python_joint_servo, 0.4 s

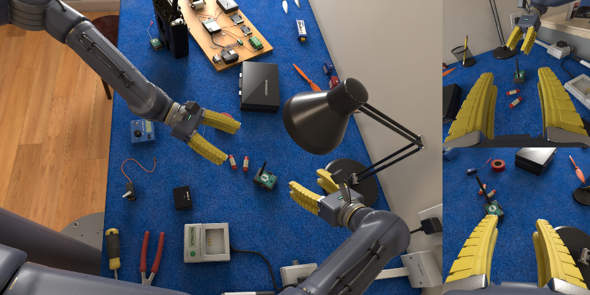R joints 35 58 -35 50 147 -90 115, 594 -572 85, 36 70 -62, 87 -49 -5, 70. L joints 73 -4 -115 80 135 20 117, 538 -351 145, 25 -92 -29, -97 -26 0, 81. Camera 215 -515 811, 40 24 -89, 58 -81 5
right.servo_j([0.608, 1.013, -0.614, 0.875, 2.569, -1.566, 2.005])
right.gripper.move(0.070)
left.servo_j([1.271, -0.077, -2.011, 1.397, 2.356, 0.355, 2.033])
left.gripper.move(0.081)

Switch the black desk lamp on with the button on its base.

right.servo_j([0.494, 1.076, -0.562, 0.981, 2.526, -1.247, 2.102])
left.gripper.move(0.080)
